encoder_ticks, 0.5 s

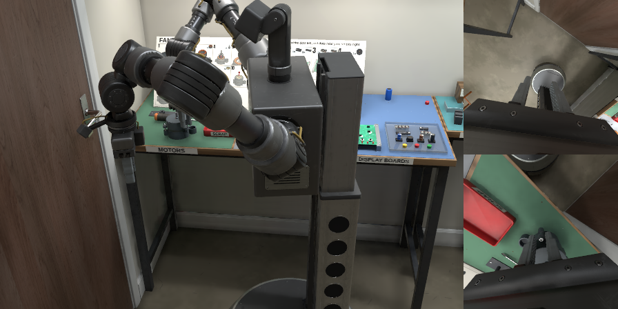R joints -35 129 13 133 -49 5 16, 364 -418 68, 0 0 -100, 70 72 0, 20. L joints 150 35 -125 117 -73 44 -10, 428 280 302, 0 0 -100, 13 -99 0, 39. Torso joints 655. Base. Camera 165 1320 962, 2 -86 -51, -100 1 -4
1648,3518,2201,3563,1494,2110,2234,20,3758,2448,627,3374,1213,2548,1935,39,655,0,0,2048

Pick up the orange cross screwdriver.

1751,3516,2162,3441,1443,2255,2096,46,3756,2444,627,3370,1214,2548,1934,39,655,0,0,2048
